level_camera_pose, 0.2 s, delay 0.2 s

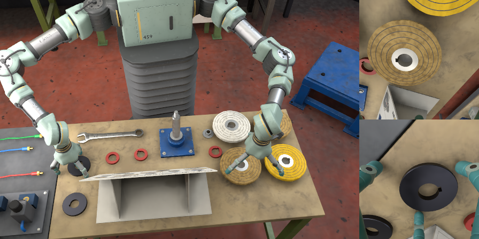R -414 1122 596, 0 100 0, 92 0 38, 113, tips 0 -65 147, 56 32 147, -56 32 147. L 275 1030 571, 0 100 0, 84 0 -54, 142, tips 0 109 127, 96 -55 129, -95 -55 129. Base. Camera 1936, 0 80 59, 100 0 0
R397780399500600500592500538113t500500500i500500500m500500500 L569758393500600500584500446142t500500500i500500500m500500500 B500500500

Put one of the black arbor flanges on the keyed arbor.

R397781399500600500592500539081t500513500i488493500m512493500
